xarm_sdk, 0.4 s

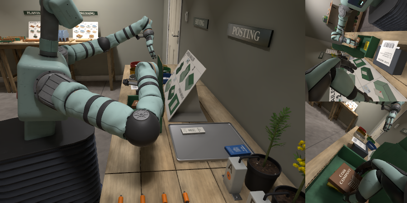R 424 -141 929, -9 5 -99, 56 83 -1, 53, tips 12 7 104, 18 72 105, 3 73 105. L 630 176 1061, 34 -19 -92, 47 88 0, 74, tips 13 4 105, 18 -83 105, 3 -82 105. Base. Camera 113 -862 1318, 40 81 -44, 90 -44 1
right.set_servo_cartesian([423.7, -140.9, 928.7, -179.6, -6.0, 145.9])
right.set_gripper_position(555)
right.move_thumb(11.7, 7.5, 104.3)
right.move_index(17.6, 72.4, 105.3)
right.move_middle(3.3, 73.0, 105.0)
left.set_servo_cartesian([629.8, 176.0, 1061.2, -179.8, 23.1, 152.1])
left.set_gripper_position(779)
left.move_thumb(12.6, 3.9, 104.7)
left.move_index(17.8, -82.8, 105.1)
left.move_middle(3.3, -82.4, 105.4)
base.move(0.0, 0.0, 0.0)

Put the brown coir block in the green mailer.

right.set_servo_cartesian([436.2, -111.5, 864.5, -179.8, -9.7, 138.5])
right.set_gripper_position(395)
right.move_thumb(12.8, 28.3, 101.4)
right.move_index(17.3, 60.1, 104.3)
right.move_middle(3.3, 65.6, 104.0)
left.set_servo_cartesian([628.6, 175.9, 1062.0, -179.8, 23.1, 152.1])
left.set_gripper_position(783)
left.move_thumb(12.7, 4.4, 104.5)
left.move_index(17.8, -82.7, 105.8)
left.move_middle(3.3, -83.3, 105.4)
base.move(-0.1, -0.1, 0.0)
